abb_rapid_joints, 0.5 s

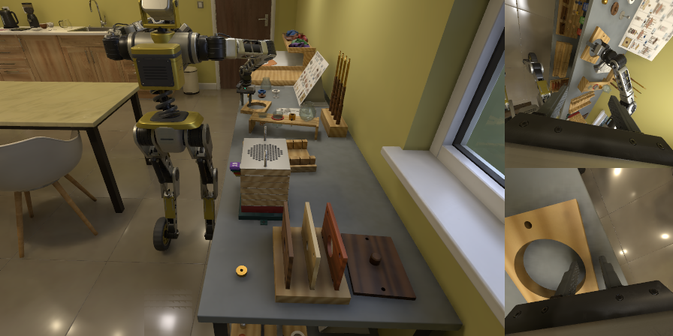R joints 80 51 -113 83 -93 59 47, 461 -323 25, 0 0 -100, 24 97 0, 38. L joints 91 25 -77 79 -54 75 55, 459 -28 357, -23 -69 -68, 13 -72 68, 75. Torso joints 433. Base. Camera -1237 -427 653, 84 3 -55, 4 -100 0
T_ROB_R: MoveAbsJ [79.9,51.3,-112.8,82.8,-92.9,58.9,47.3], vmax, fine, tool0;
T_ROB_R: g_MoveTo 38.3;
T_ROB_L: MoveAbsJ [90.6,25.2,-76.8,79.4,-54.1,75.4,55.4], vmax, fine, tool0;
T_ROB_L: g_MoveTo 75.2;
Set_torso [433.1];
Set_base [0.0,0.0,0.0];

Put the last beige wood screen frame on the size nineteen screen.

T_ROB_R: MoveAbsJ [79.1,51.0,-112.9,82.3,-93.3,58.2,47.7], vmax, fine, tool0;
T_ROB_R: g_MoveTo 0.3;
